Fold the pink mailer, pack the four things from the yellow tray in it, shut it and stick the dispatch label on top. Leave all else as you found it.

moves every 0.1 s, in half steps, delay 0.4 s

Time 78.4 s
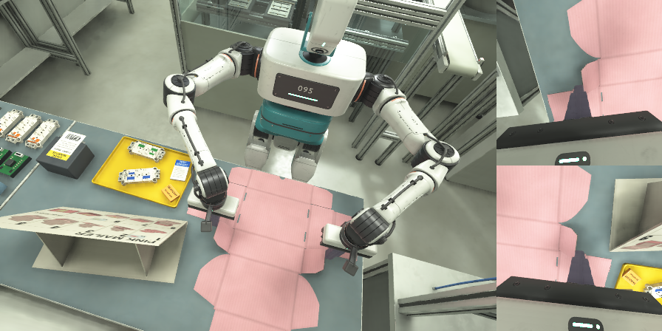C558 R494695323499600500403499525000e465627391 L576695302501600500403501524000e635631348

R552528487495500487500 L448530513503500514500
R546538487494500483500 L455538511504500516500
R535544490496500484500 L464542511503500514500
R525544492498500490500 L473544509503500512500
R516540496499500494500 L486540503
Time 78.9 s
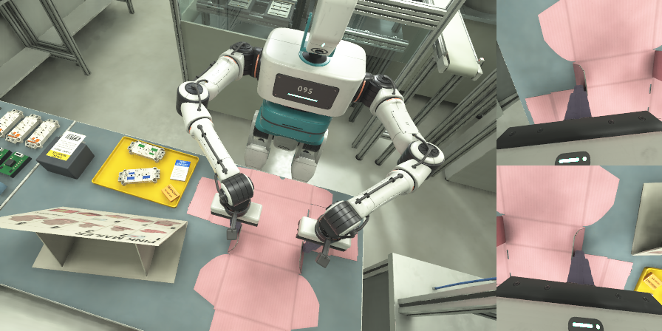C558 R511698318505600499403505525000e473630386 L560699306495600501403495524000e625633347

R506530499 L496530501
R500508500 L500508498
R498480500 L500482500
R500436500e502462501 L502436500e499460502
R495398505e499444506 L506396501
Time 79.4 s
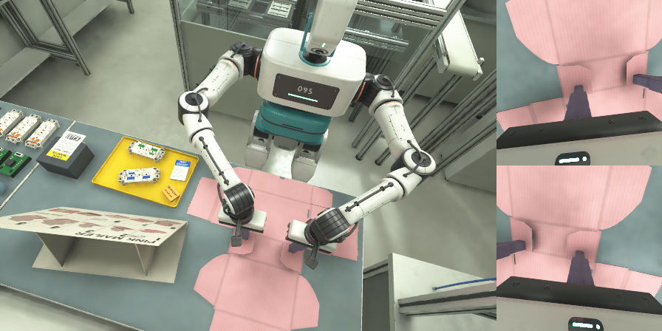C558 R517709317514599497404514525000e473637385 L554709308487599503404486524000e625640347

R470400528501500504500e475446523 L541398507500500498500
R440428550501500506500e445460538 L578428514499500494500
R417464565502500508500e424476553 L604464520498500492500
R405490576504500509500e420486562 L619492523500500490500
R400504582504500509500 L625506523500500490500
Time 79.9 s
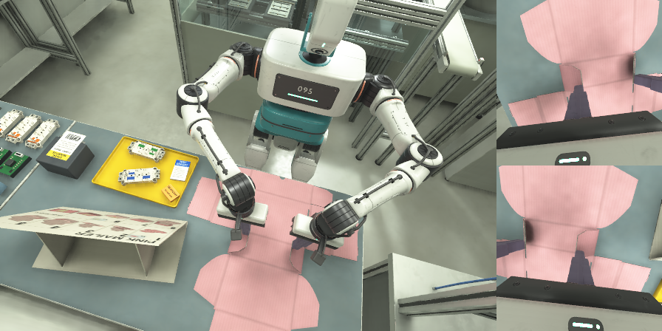C558 R514691319513599497404513525000e470628388 L557691308487599503404487524000e628630348

R400508582504500509500 L627508523500500490500
R400510582504500509500 L627508525500500490500
R402514579504500509500 L623514524500500490500
R408530572e448516576 L613532518
R423544558e459516570 L596546514
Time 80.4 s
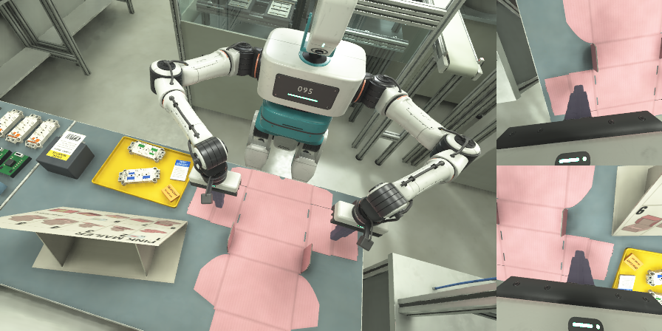C558 R489687339504600498403505525000e449625406 L589687314495600500403495524000e655628355

R451536537502500501500e477512543 L562536508501500498500
R477518516e491512514 L528516504
R491506504e499502502 L508504500
L502502500
hold
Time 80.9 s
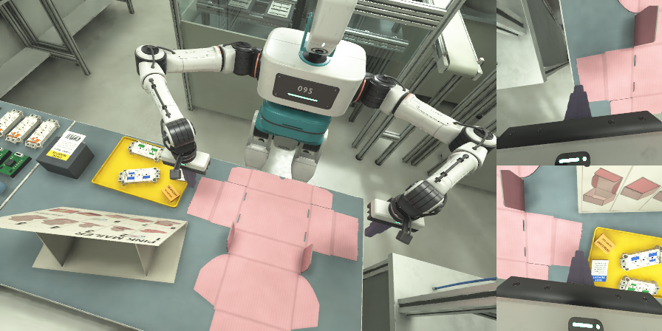C558 R468695356500600499403501525000e436628425 L616695319499600500403499524000e674634367

hold
R500534498 L499534502
R500568498500498500500 L499568504
R500570498 L501570504e505514503
R500552500 L500552502
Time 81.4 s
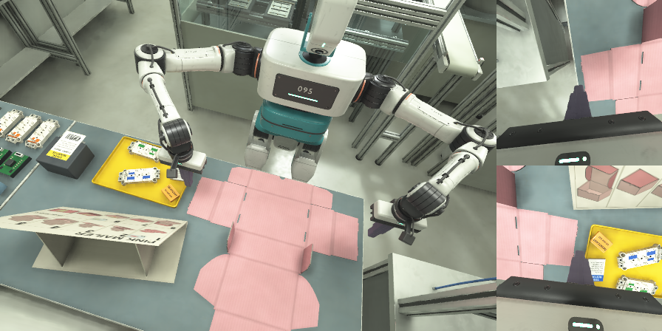C558 R466696357500600500403500525000e436629425 L617696319500600500403500524000e674634367

R500532500 L500530500
R502518500 L500518500
R507506496 L494508501
R512500497 L487502505
R510494498 L489494505
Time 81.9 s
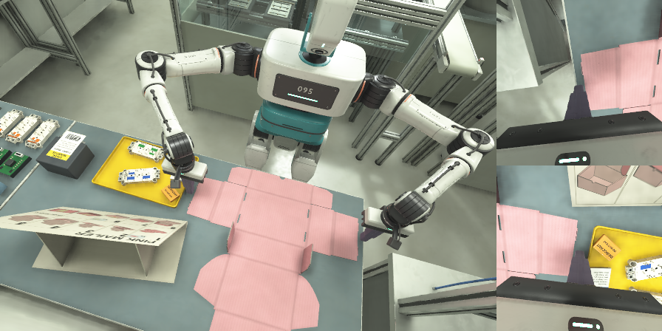C558 R466710356500600500403500524000e435634424 L617710319500600500403500524000e675638367

R504488499 L494488501
R506478499 L494478501
R510468498 L492468502
R516456496 L484456502
R525448494 L474448504
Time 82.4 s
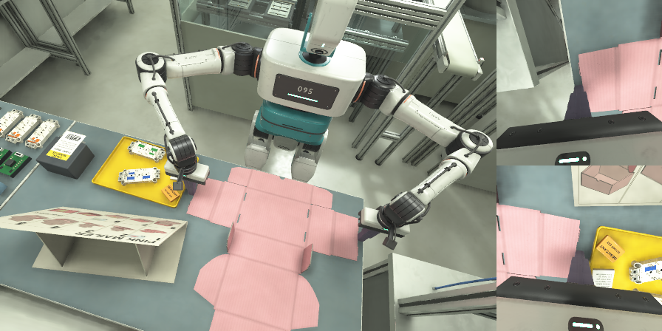C558 R468710356499600500403499524000e436634423 L615710320500600500403500524000e674638366

R541446490 L459444510
R550448486e518472473 L449448512
R556464484e520476471 L444464514
R556482484e520484471 L444482514
R558498484 L442498514
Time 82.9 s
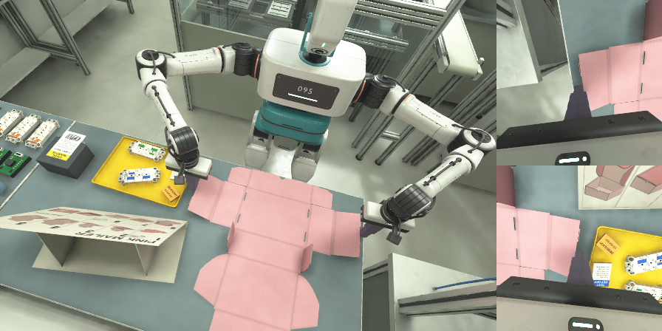C558 R472698355499600500403499524000e437630421 L611698321501600500403501524000e672634364

R558510486 L443506512
R554524485 L447512511
R550522486 L449516512
R547522489 L454522513
R545528489 L457530510e470502485
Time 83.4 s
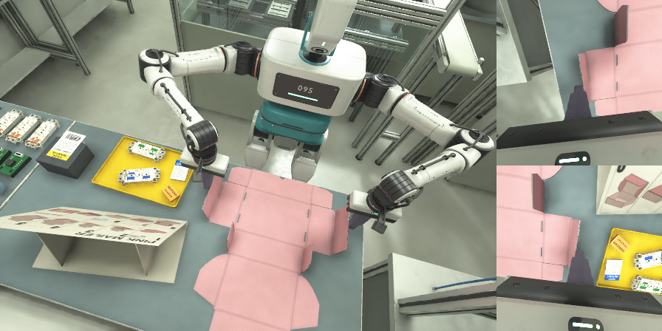C558 R486692352499600500403499524000e443626413 L597693324500600500403500524000e663631359

R539536491 L461536509
R531540492e517512477 L467540508
R521542495e511510485 L477542506
R514536497 L486536503
R506512499 L494512501
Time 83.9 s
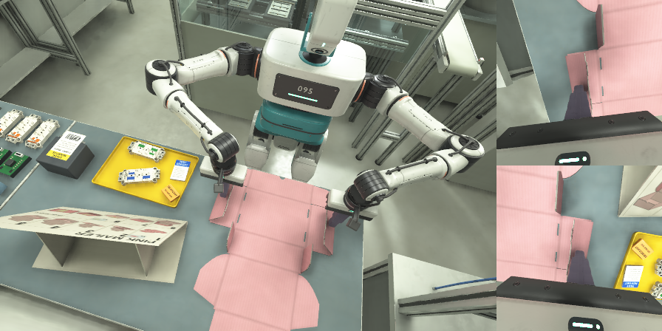C558 R499700348500600500403500524000e449628404 L585700327500600500403500524000e655632354

R502482500 L498484500
R502446500 L500446500
R500422502 L500420502
R497412515 L509412510
R492420535e488460528 L523420525
